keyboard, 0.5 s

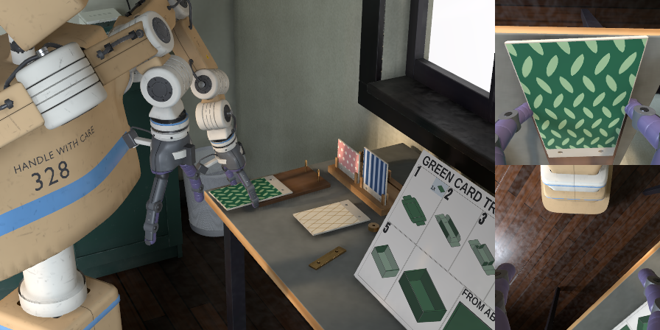R -132 702 1167, 0 100 0, 47 0 88, 126, tips 0 -74 146, 0 74 147. L -28 994 1749, 27 95 14, -47 0 88, 94, tips 0 57 146, 0 -53 147. Base. Camera 1015, -1 46 89, 100 2 0

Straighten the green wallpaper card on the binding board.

L> r6 x15
